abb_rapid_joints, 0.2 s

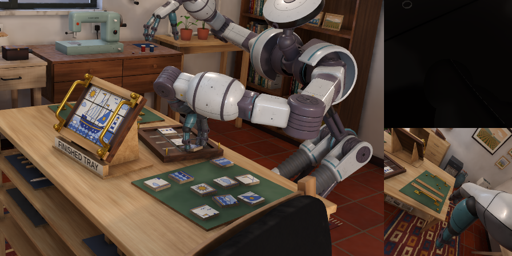R joints 13 91 59 123 96 -85 24, 560 -430 294, 0 0 -100, 98 21 0, 119, tips 21 -14 152, 30 130 154, 6 130 155. L joints 119 50 -79 95 117 -108 -90, 658 264 45, -2 18 -98, 82 57 9, 69, tips 21 -14 153, 30 -102 154, 5 -103 155. Torso joints 279. Base. Camera 1341 1846 693, -37 -87 -32, -93 36 8
T_ROB_R: MoveAbsJ [12.7,91.3,58.6,122.7,95.6,-84.8,23.8], vmax, fine, tool0;
T_ROB_R: g_MoveTo 119.0;
T_ROB_R: Set_thumb [21.3,-13.5,151.9];
T_ROB_R: Set_index [29.9,129.6,153.6];
T_ROB_R: Set_middle [5.7,130.3,154.5];
T_ROB_L: MoveAbsJ [119.1,50.0,-79.5,95.2,117.5,-107.7,-90.3], vmax, fine, tool0;
T_ROB_L: g_MoveTo 68.6;
T_ROB_L: Set_thumb [21.4,-13.6,153.0];
T_ROB_L: Set_index [29.8,-102.3,154.4];
T_ROB_L: Set_middle [5.5,-102.9,154.6];
Set_torso [278.8];
Set_base [0.0,0.0,0.0];

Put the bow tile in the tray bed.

T_ROB_R: MoveAbsJ [12.6,91.2,58.5,122.8,95.5,-84.7,23.8], vmax, fine, tool0;
T_ROB_R: Set_thumb [21.3,-13.4,152.0];
T_ROB_R: Set_index [30.0,129.5,153.6];
T_ROB_L: MoveAbsJ [119.6,50.0,-80.6,95.1,117.7,-107.1,-90.7], vmax, fine, tool0;
T_ROB_L: g_MoveTo 68.8;
T_ROB_L: Set_thumb [21.9,-13.7,153.4];
T_ROB_L: Set_index [29.8,-102.7,154.4];
T_ROB_L: Set_middle [5.4,-103.4,154.5];
Set_torso [280.3];
Set_base [0.0,-0.1,0.0];
